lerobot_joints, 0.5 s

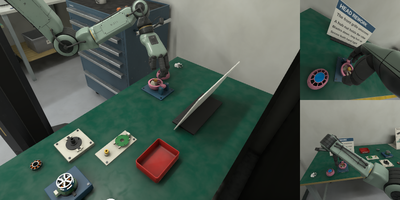R joints -21 22 93 -36 -101 64, 650 94 95, 1 1 -100, 57 -82 -1, 66, tips 19 13 149, 30 98 150, 8 99 150, -13 48 79. Torso joints 663. Base. Camera 711 -661 569, -9 75 -66, 99 13 1
{"j1.pos": -20.6, "j2.pos": 22.4, "j3.pos": 92.6, "j4.pos": -36.0, "j5.pos": -101.2, "j6.pos": 64.1, "grip.pos": 57, "thumb_x.pos": 19.3, "thumb_y.pos": 13.3, "thumb_z.pos": 148.7, "index_x.pos": 30.3, "index_y.pos": 98.3, "index_z.pos": 150.0, "middle_x.pos": 7.8, "middle_y.pos": 98.5, "middle_z.pos": 149.9, "ring_x.pos": -13.3, "ring_y.pos": 48.3, "ring_z.pos": 79.3, "t1.pos": 662.6, "forward.pos": 0.0, "left.pos": 0.0, "turn_left.pos": 0.0}

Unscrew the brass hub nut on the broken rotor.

{"j1.pos": -19.7, "j2.pos": 24.1, "j3.pos": 89.0, "j4.pos": -39.0, "j5.pos": -106.6, "j6.pos": 73.8, "grip.pos": 57, "thumb_x.pos": 19.5, "thumb_y.pos": 12.9, "thumb_z.pos": 148.7, "index_x.pos": 30.3, "index_y.pos": 98.3, "index_z.pos": 150.0, "middle_x.pos": 7.7, "middle_y.pos": 99.3, "middle_z.pos": 149.9, "ring_x.pos": -13.3, "ring_y.pos": 48.0, "ring_z.pos": 79.4, "t1.pos": 662.6, "forward.pos": 0.1, "left.pos": 0.0, "turn_left.pos": 0.0}
